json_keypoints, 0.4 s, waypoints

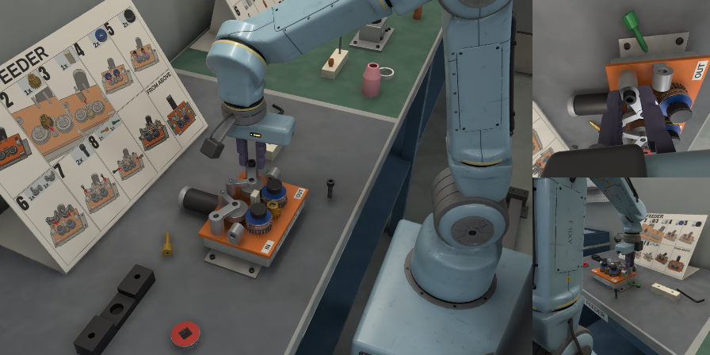R 414 113 85, 0 0 -100, -99 -12 0, 18. Camera 63 773 698, 33 -68 -66, -91 -41 -3
{"arm": {"points": [414.5, 112.8, 205.4, 433.3, 115.5, 85.4, 395.6, 110.8, 85.4]}}

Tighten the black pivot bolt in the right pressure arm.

{"arm": {"points": [412.3, 118.4, 203.4, 422.9, 134.1, 83.4, 401.0, 103.1, 83.4]}}
